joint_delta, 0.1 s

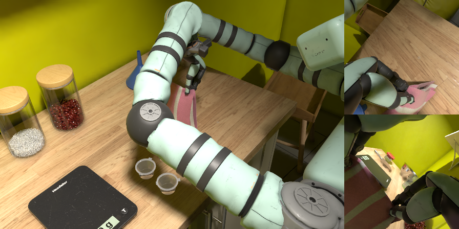R joints 93 32 -37 59 139 -86 -25, 616 24 139, -1 44 -90, -3 90 44, 0, tips 14 31 105, 18 42 106, 3 40 105. L joints 114 38 -63 79 146 -119 22, 509 17 142, -1 44 -90, -3 90 44, 0, tips 12 -30 105, 18 -42 105, 3 -41 106. Torso joints 159. Camera 43 587 666, 53 -56 -64, -75 -66 -4

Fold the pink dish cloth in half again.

R455534516526517478483500t504533482i496477487m502490494 L493441495471452532498501t505463481i497522488m501513492
